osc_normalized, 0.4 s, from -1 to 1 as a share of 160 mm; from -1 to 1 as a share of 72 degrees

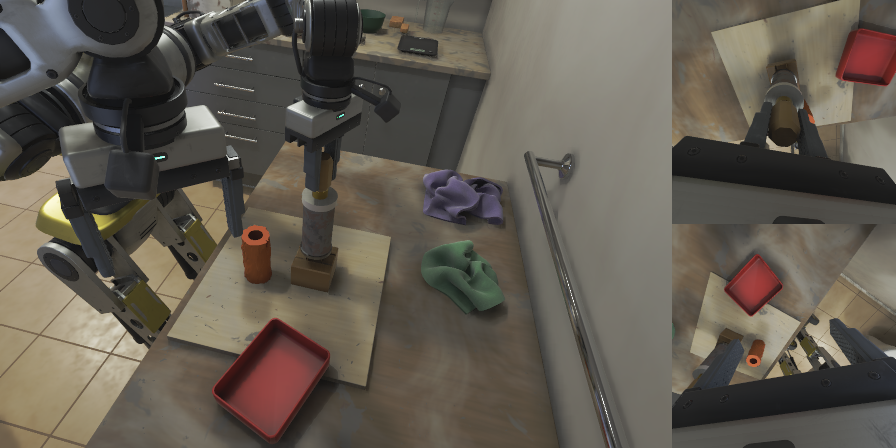R 385 -329 297, 0 0 -100, -67 -74 0, 110. L 456 -80 235, 0 0 -100, -34 -94 0, 31. Base. Camera 594 -552 572, -17 73 -66, 95 29 8

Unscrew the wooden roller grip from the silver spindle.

[0.000, 0.000, 0.000, 0.000, 0.000, 0.000, -1.00, 0.000, 0.000, 0.000, 0.000, 0.000, 0.537, 0.60, 0.000, 0.000, 0.000]
